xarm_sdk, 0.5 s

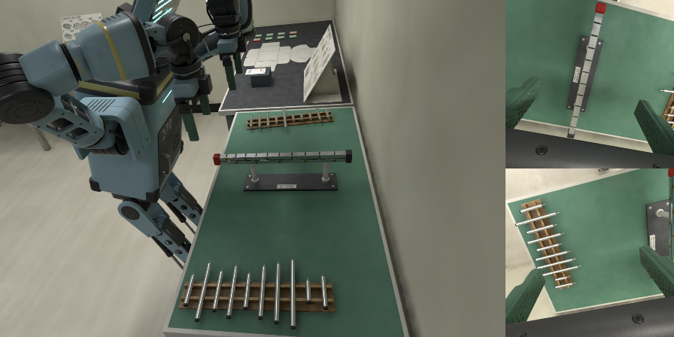R 320 -291 426, 0 0 -100, 0 100 0, 110. L 365 -34 426, 0 0 -100, 0 100 0, 110. Base. Camera 581 -953 808, -17 77 -61, 98 12 -12
right.set_servo_cartesian([319.9, -291.0, 426.3, -179.9, -0.1, -179.9])
right.set_gripper_position(850)
left.set_servo_cartesian([364.7, -34.3, 426.4, -180.0, 0.0, -179.9])
left.set_gripper_position(850)
base.move(0.0, 0.0, 0.0)

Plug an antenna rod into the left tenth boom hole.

right.set_servo_cartesian([330.3, -345.4, 425.1, -181.7, 3.9, -179.2])
left.set_servo_cartesian([364.8, -34.7, 426.5, -180.0, 0.0, -179.9])
base.move(0.0, -0.1, 0.0)
